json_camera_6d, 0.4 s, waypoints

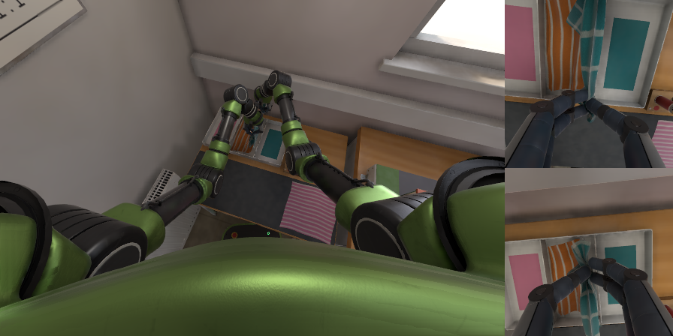R 58 -319 912, 6 23 97, 95 28 -13, 0, tips 0 -6 143, 12 8 145, -12 7 145. L 7 -180 851, 1 35 94, 95 28 -12, 0, tips 0 5 142, 12 -8 145, -12 -7 145. Base. Head -3 66. Camera 877, 0 -40 -91
{"right": {"position": [0.058, -0.319, 0.912], "rotation": [0.304, -0.931, 0.200, 0.951, 0.283, -0.127], "gripper": 0.000, "thumb": [0.000, -0.006, 0.143], "index": [0.012, 0.008, 0.145], "middle": [-0.012, 0.007, 0.145]}, "left": {"position": [0.007, -0.180, 0.851], "rotation": [0.307, -0.894, 0.326, 0.952, 0.284, -0.119], "gripper": 0.000, "thumb": [0.000, 0.005, 0.142], "index": [0.012, -0.008, 0.145], "middle": [-0.012, -0.007, 0.145]}, "base": [0.000, 0.000, 0.000], "head": [-0.054, 1.152]}

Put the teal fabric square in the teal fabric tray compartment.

{"right": {"position": [0.047, -0.310, 0.941], "rotation": [0.304, -0.931, 0.199, 0.951, 0.283, -0.127], "gripper": 0.000, "thumb": [0.000, 0.001, 0.140], "index": [0.012, 0.002, 0.143], "middle": [-0.012, 0.001, 0.142]}, "left": {"position": [-0.002, -0.172, 0.881], "rotation": [0.308, -0.893, 0.328, 0.951, 0.284, -0.120], "gripper": 0.000, "thumb": [0.000, -0.001, 0.140], "index": [0.012, -0.002, 0.143], "middle": [-0.012, -0.002, 0.143]}, "base": [0.000, 0.000, 0.000], "head": [-0.055, 1.150]}
